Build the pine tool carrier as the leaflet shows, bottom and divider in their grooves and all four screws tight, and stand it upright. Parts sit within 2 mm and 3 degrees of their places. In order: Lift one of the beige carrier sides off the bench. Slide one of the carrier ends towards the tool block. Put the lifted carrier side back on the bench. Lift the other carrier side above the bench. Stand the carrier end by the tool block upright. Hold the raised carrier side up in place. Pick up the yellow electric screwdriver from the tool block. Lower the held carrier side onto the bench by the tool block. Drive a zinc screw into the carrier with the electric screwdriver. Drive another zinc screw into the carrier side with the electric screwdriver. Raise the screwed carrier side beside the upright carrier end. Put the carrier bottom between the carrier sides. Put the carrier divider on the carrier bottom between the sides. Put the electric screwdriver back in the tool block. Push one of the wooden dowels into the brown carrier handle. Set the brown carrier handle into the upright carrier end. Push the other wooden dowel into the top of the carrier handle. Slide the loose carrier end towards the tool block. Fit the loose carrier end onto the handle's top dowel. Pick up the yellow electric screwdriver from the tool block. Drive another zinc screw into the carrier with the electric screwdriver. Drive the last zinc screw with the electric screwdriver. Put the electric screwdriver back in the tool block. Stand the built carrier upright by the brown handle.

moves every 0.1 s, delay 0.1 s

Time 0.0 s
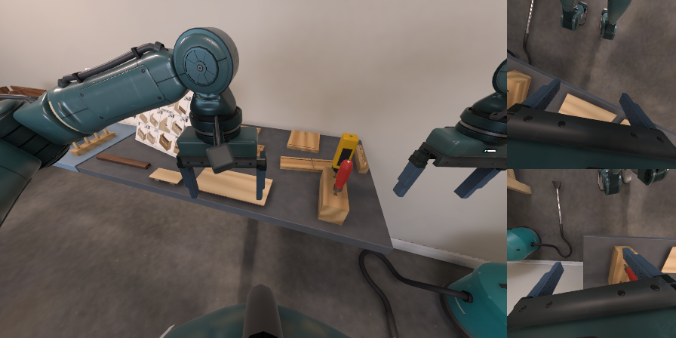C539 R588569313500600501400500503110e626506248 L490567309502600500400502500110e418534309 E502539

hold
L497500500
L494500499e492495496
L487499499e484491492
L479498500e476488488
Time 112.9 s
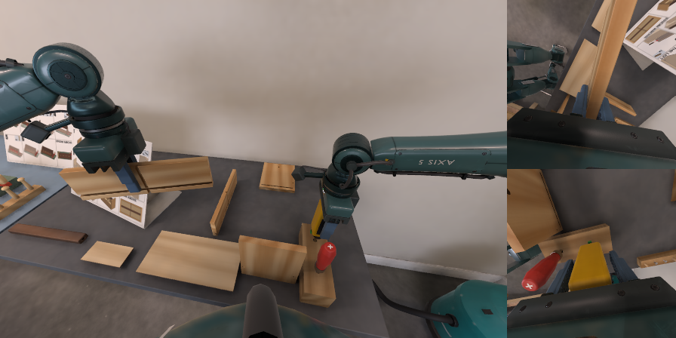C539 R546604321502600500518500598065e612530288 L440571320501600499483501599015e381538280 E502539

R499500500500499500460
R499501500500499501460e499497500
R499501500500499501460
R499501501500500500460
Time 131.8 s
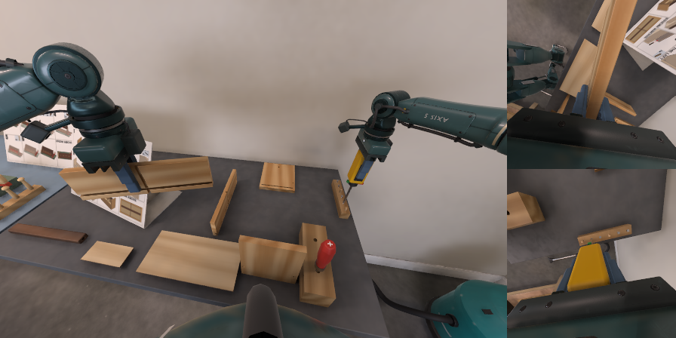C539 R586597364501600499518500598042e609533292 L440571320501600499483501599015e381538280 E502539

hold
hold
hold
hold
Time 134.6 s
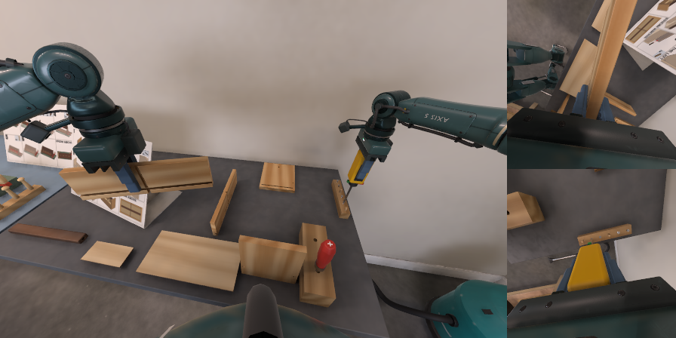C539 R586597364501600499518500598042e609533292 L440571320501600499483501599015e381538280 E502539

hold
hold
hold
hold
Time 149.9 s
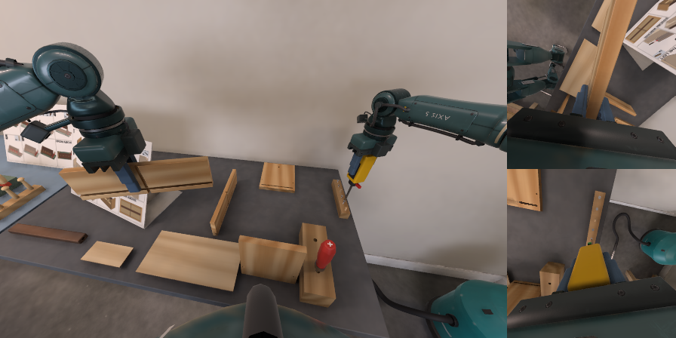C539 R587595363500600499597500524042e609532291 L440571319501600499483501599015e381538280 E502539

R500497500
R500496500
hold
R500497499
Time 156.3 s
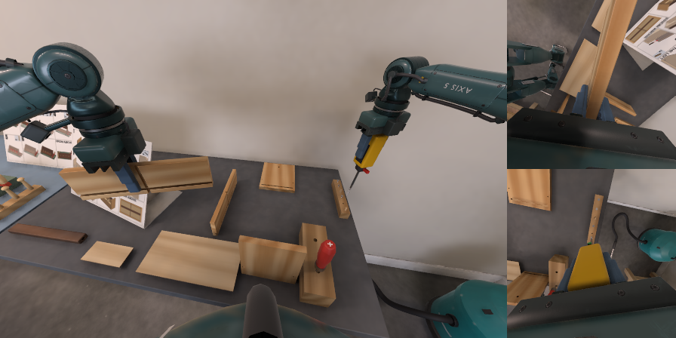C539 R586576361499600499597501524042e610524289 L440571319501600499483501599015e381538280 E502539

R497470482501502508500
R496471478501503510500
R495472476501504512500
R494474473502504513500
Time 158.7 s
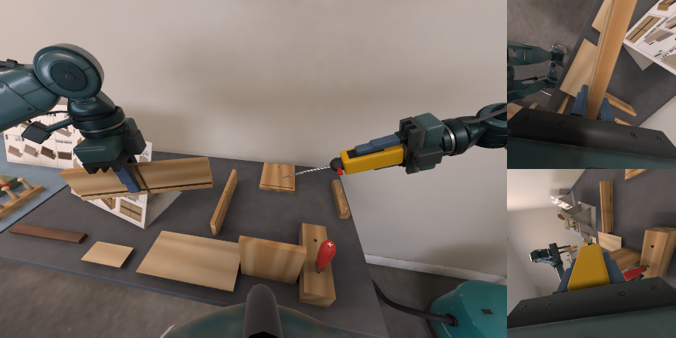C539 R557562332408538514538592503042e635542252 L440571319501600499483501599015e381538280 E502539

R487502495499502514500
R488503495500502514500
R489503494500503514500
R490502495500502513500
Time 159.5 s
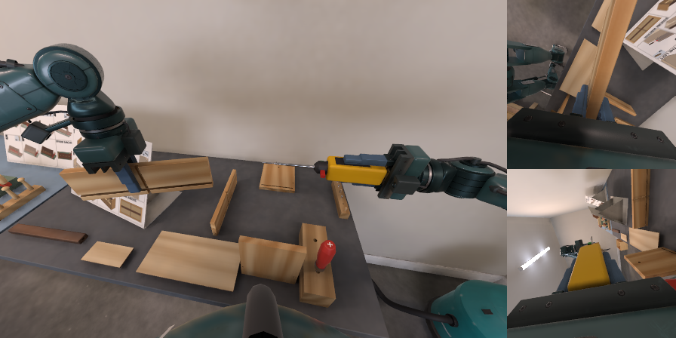C539 R548564328402503519503600501042e635547250 L440571320501600499483501599015e381538280 E502539

R499500499500500502500
hold
hold
R500499500
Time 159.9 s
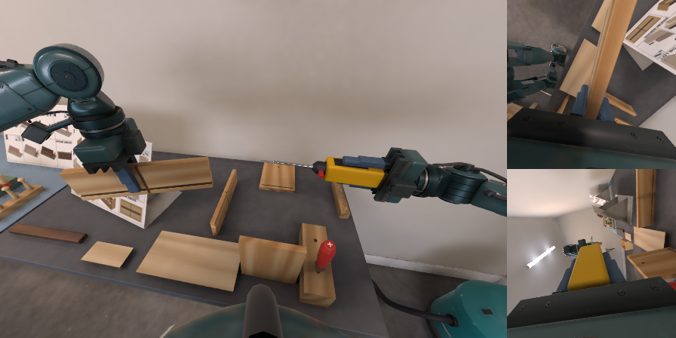C539 R548565328402500520500600501042e635547250 L440571319501600499483501599015e381538280 E502539

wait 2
B499502497
B496506489
B492513477
B487521464
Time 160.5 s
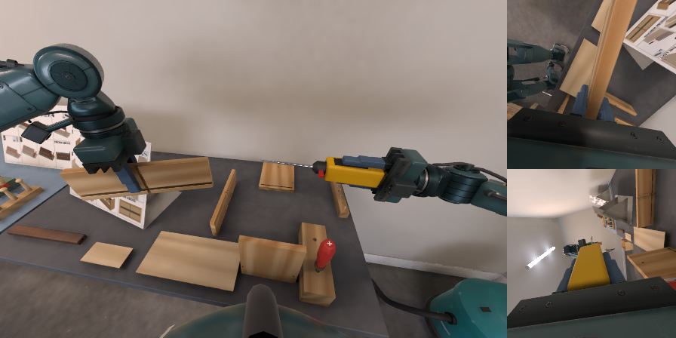C539 R547565328402500520500600501042e634547248 L439571319501600499483502599015e380538281 E502539

B484527454
B482531447
B481534443
B480535441
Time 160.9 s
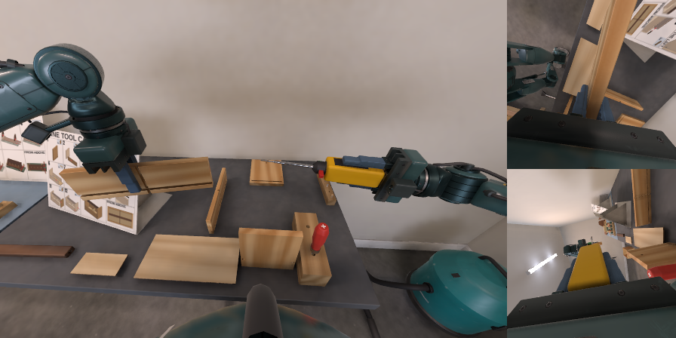C539 R548564328402500520500600501042e634547246 L440571320501600499483502599015e380538282 E502539

B480535441
B481532445
B483529451
B486523460
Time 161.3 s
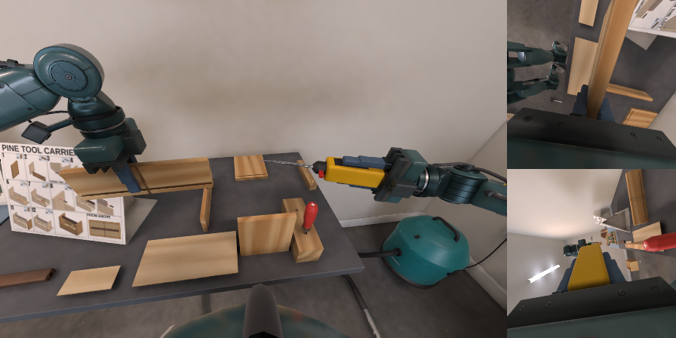C539 R548564328402500520500600501042e634547247 L440571320501600499483501599015e380538282 E502539

B490517471
B495509483
B498504492
B498502493
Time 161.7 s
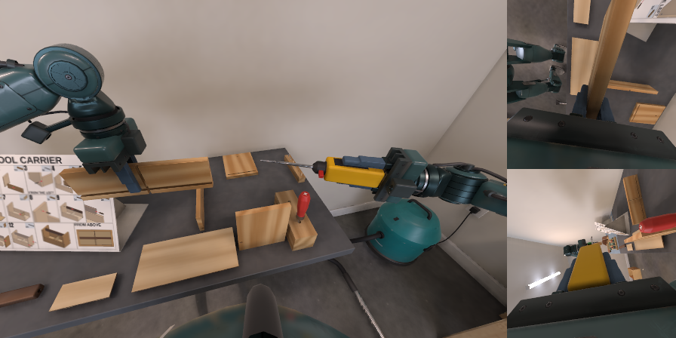C539 R548564328402500520500600501042e635547250 L440571320501600499483501599015e381538281 E502539

R500499500 B496503486
B493506476
B491509467
B488512459
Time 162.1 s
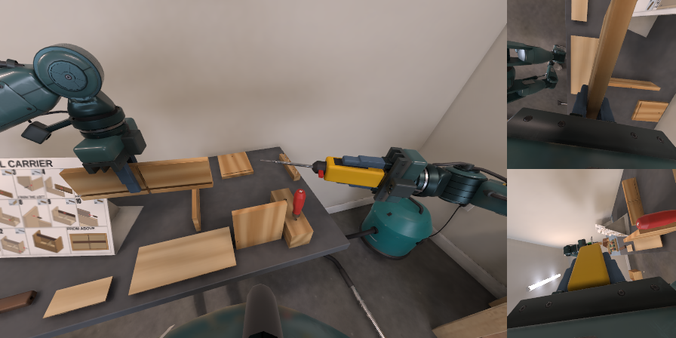C539 R547564328402500520500600501042e635547247 L440571319501600499483502599015e381538281 E502539

B486514451
B485516443
B483518437
B482520432
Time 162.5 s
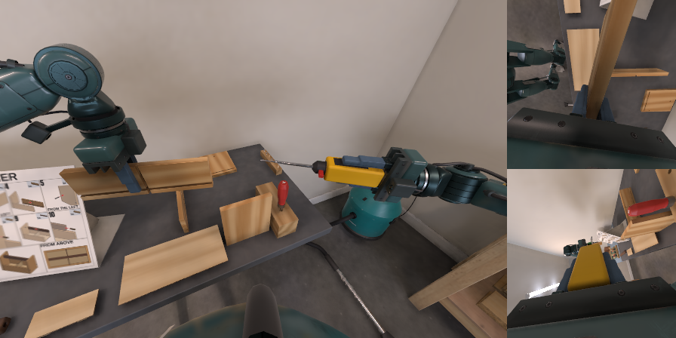C539 R547564328402500520500600501042e635547245 L440571320501600499483502599015e381538282 E502539

B481521427
B480522423
B479523420
B478524418
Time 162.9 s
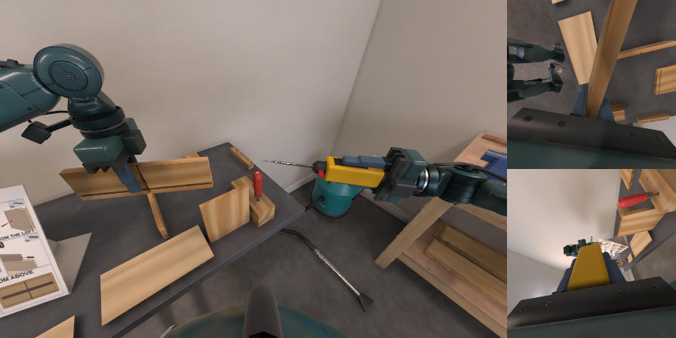C539 R547564328402500520500600501042e634547245 L440571319501600498483502599015e381538283 E502539

B478524417
B478524417
B479524418
B479523420
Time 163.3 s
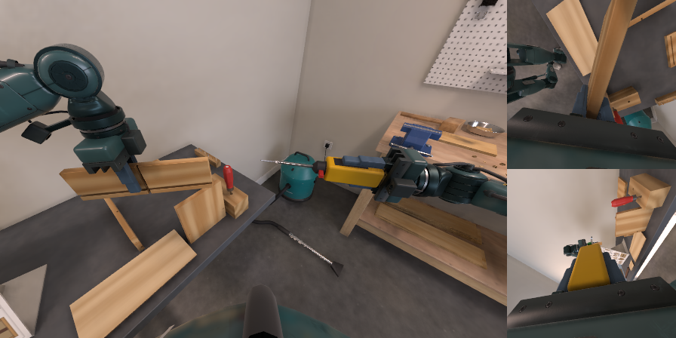C539 R547564328402500520500600501042e634547245 L440571320501600499483502599015e381538283 E502539

B480522423
B481520427
B482519432
B483518437
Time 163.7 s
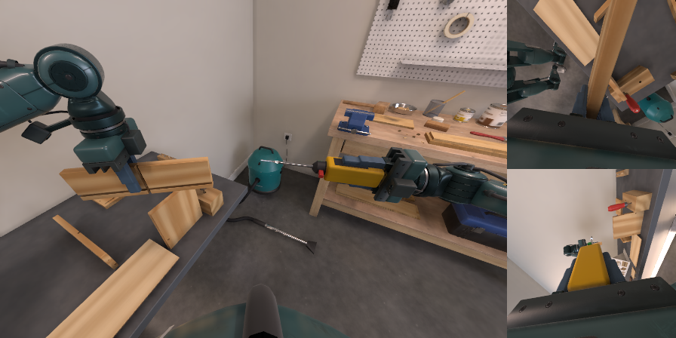C539 R547564328402500520500600501042e635547246 L440571320501600499483502599015e381538282 E502539

B485516444
B487514452
B489511460
B491509468
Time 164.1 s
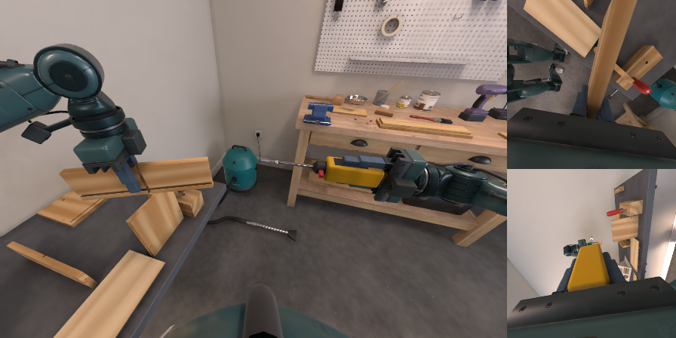C539 R547564328402500520500600501042e635547248 L440571320501600499483501599015e381538281 E502539

B493506476
B496504485
hold
hold
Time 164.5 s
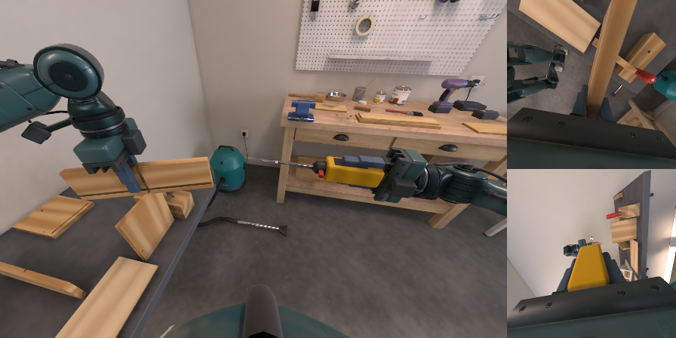C539 R547564328402500520500600501042e635547250 L440571320501600499483501599015e381538280 E502539

hold
hold
hold
E508501
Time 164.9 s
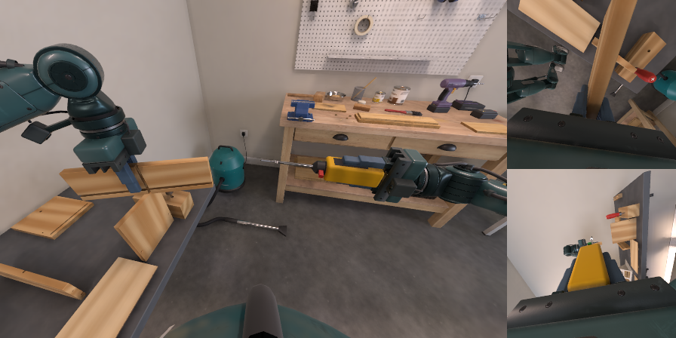C539 R547564328402500520500600501042e635547250 L440571320501600499483501599015e381538280 E502539

E531505
E564511
E596517
E616520
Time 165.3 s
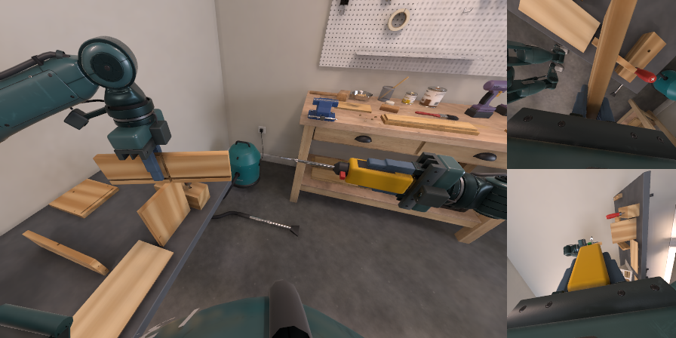C541 R567564316408500540500600501042e636547221 L460570331500600499504501600015e394537305 E514541

E618520
E601517
E568512
hold
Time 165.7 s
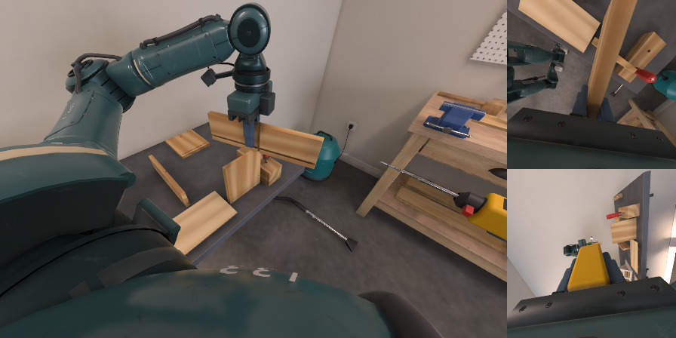C545 R598562280435500576501600500042e619545164 L508569340500600499547501588015e438535345 E540545

hold
hold
hold
hold
hold
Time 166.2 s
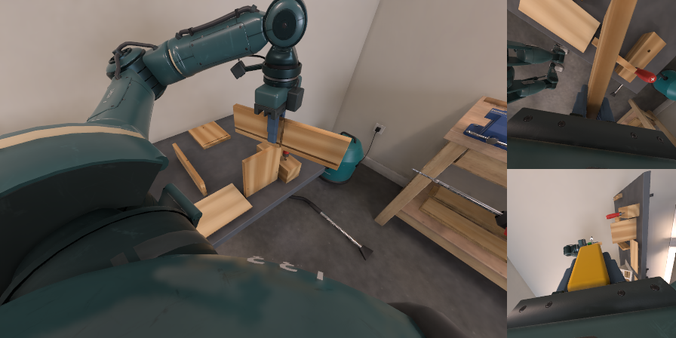C546 R601562275439500579501600500042e616545159 L514569339500600499552501586015e443535348 E543546

R499501501 L499500503
R497503503 L497501507500501500500
R495507506 L494501513500503500500
R492511508 L492501519500504500500
R490516511 L489502526500505500500
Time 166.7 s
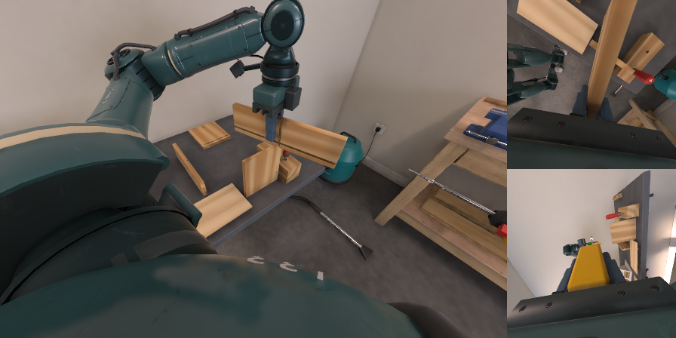C546 R599564277439500579501600500042e617546161 L512569344499600498554502584015e441536348 E543546

R487520513 L487503531500506500500
R486522515 L486504534500507499500
R484523517 L485504535500507499500
R484524517 L485503536501507500500
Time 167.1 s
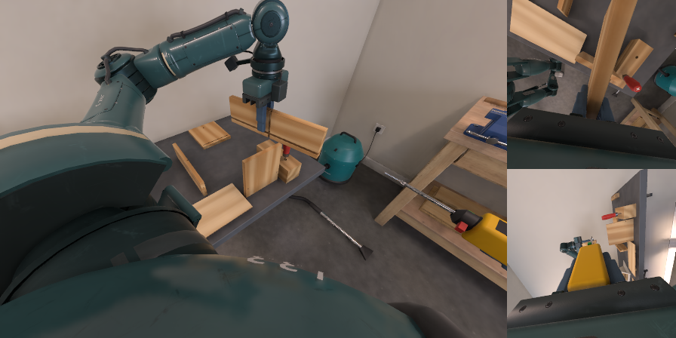C546 R594573283439500579501600500042e619551167 L506571357500600498562502578015e436538346 E543546

R484524516 L485503536501507500500
R484524516 L485504536500507500500
R483523516 L486504535500507500500
R483524517 L487504535501507500500
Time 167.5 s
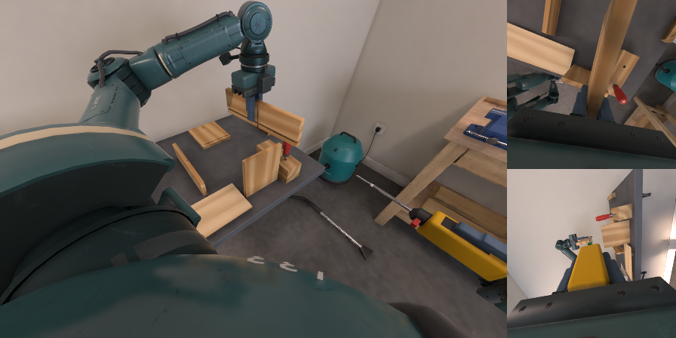C546 R587584290439500579501600500042e620558176 L500573373500600498570502571015e434539346 E543546

R483525517 L487505535501507500500
R483525516e499518520 L488508534500506500500e504498501
R482525515500501501500 L490512533500505500500
R483525515 L493517529501503499500
